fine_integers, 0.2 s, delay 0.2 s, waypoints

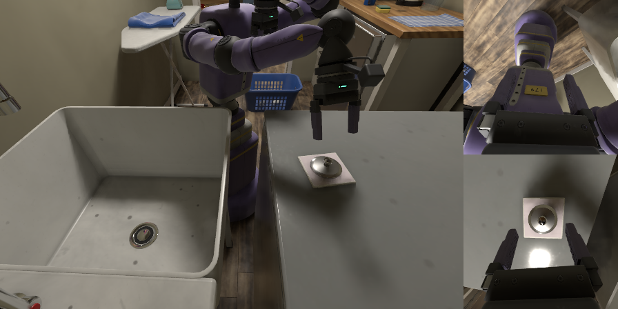R 572 -193 402, 41 -22 -88, -47 -88 0, 68. L 226 -23 448, 0 0 -100, 0 -100 0, 68. Camera 696 -574 665, -55 48 -68, 67 74 -2
57215,-19267,40167,28558,-7076,7071,6782,22603,-2311,44824,-31385,-11,38,6800

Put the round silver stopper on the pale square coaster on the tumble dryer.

57074,-19106,41720,28511,-7114,7131,6782,22639,-2304,44824,-31396,-11,22,6800
